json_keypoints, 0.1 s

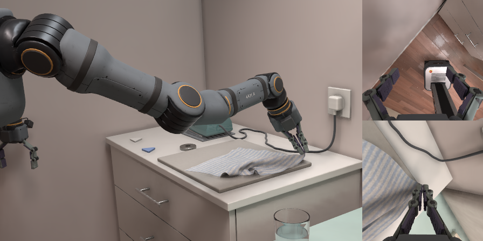R 568 -689 905, 39 -37 -85, 12 -89 44, 1. L 532 216 833, 0 0 -100, 0 -100 0, 106. Camera -759 -712 1312, 94 26 -23, 25 -96 -7
{"right": {"points": [522.2, -644.9, 1006.9, 567.2, -679.8, 900.7, 569.7, -698.8, 910.1]}, "left": {"points": [532.2, 215.5, 953.5, 532.0, 152.8, 833.3, 532.0, 278.8, 833.6]}}

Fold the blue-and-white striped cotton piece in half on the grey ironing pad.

{"right": {"points": [522.8, -641.8, 1010.4, 567.4, -676.4, 904.0, 569.7, -694.3, 912.7]}, "left": {"points": [532.0, 215.6, 953.4, 531.9, 152.8, 833.3, 531.9, 278.8, 833.5]}}
